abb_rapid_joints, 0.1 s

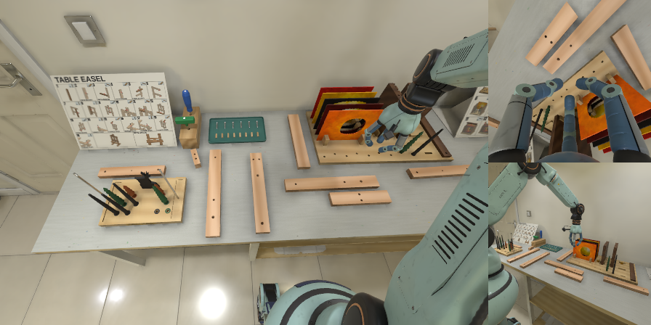R joints 22 26 96 3 53 -44, 470 -190 220, -1 0 -100, 93 36 0, 25, tips 0 -21 147, 18 10 147, -18 10 146. Torso joints 302. Base. Camera 40 213 742, 54 3 -84, 5 -100 0
MoveAbsJ [22.0,25.7,96.3,2.9,53.1,-44.5], vmax, fine, tool0;
g_MoveTo 25.0;
Set_thumb [0.0,-20.6,146.7];
Set_index [17.9,10.0,146.9];
Set_middle [-17.7,10.2,146.1];
Set_torso [302.5];
Set_base [0.0,0.0,0.0];

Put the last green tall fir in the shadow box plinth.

MoveAbsJ [25.6,31.3,87.2,2.9,56.0,-45.4], vmax, fine, tool0;
g_MoveTo 23.7;
Set_thumb [0.0,-19.6,145.7];
Set_index [15.9,9.0,145.9];
Set_middle [-18.6,10.8,146.2];
Set_base [0.0,0.2,0.0];
